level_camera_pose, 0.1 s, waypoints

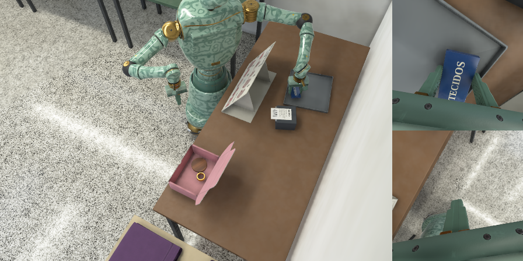R -213 1548 1135, 7 97 -25, -96 -1 -28, 0. L 476 1676 1271, 0 100 0, -100 0 0, 54. Base. Camera 1715, -6 85 52, 100 7 0
R447887534507597475404499472000 L619919568500600500400500500054 B500500500

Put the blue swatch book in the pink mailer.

L619899568500600500400500499044 B501500500
